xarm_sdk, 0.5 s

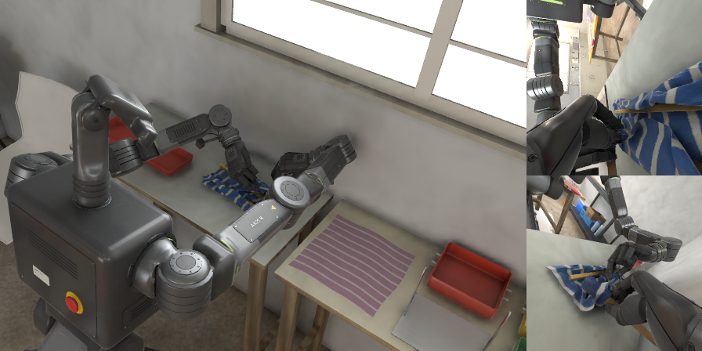R 624 -84 828, -3 28 -96, -45 85 26, 0, tips 19 42 124, 24 57 127, 6 53 126, -10 43 56, -22 42 51. L 571 -19 828, 33 -58 -75, 87 50 0, 0, tips 14 -40 125, 24 -48 125, 7 -51 128, -10 -43 56, -22 -41 51. Base. Camera -319 -608 1757, 65 41 -64, 58 -81 7
right.set_servo_cartesian([624.2, -83.8, 828.0, 164.8, 5.9, -153.9])
right.set_gripper_position(0)
right.move_thumb(19.1, 41.9, 123.7)
right.move_index(23.7, 57.4, 126.9)
right.move_middle(5.5, 53.3, 125.8)
right.move_ring(-9.9, 43.0, 56.3)
right.move_little(-22.0, 42.1, 51.2)
left.set_servo_cartesian([570.7, -19.3, 828.2, -179.9, 41.7, 120.1])
left.set_gripper_position(0)
left.move_thumb(13.9, -39.8, 125.1)
left.move_index(24.4, -48.4, 125.2)
left.move_middle(6.7, -51.1, 127.7)
left.move_ring(-9.8, -42.6, 56.3)
left.move_little(-21.7, -41.4, 51.1)
base.move(0.0, 0.0, 0.0)

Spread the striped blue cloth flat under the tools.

right.set_servo_cartesian([624.1, -83.9, 828.2, 164.8, 5.9, -153.9])
right.move_thumb(17.1, 77.9, 102.7)
right.move_index(18.7, 33.4, 114.9)
right.move_middle(4.2, 34.6, 114.1)
right.move_ring(-10.0, 43.0, 56.8)
right.move_little(-20.9, 41.5, 51.3)
left.set_servo_cartesian([569.7, -11.7, 829.1, -180.0, 41.7, 120.0])
left.move_thumb(21.0, -83.0, 99.0)
left.move_index(16.5, -28.1, 114.5)
left.move_middle(3.1, -26.9, 111.3)
left.move_ring(-10.0, -42.4, 56.2)
left.move_little(-21.1, -40.7, 51.6)
base.move(0.0, -0.1, 0.0)
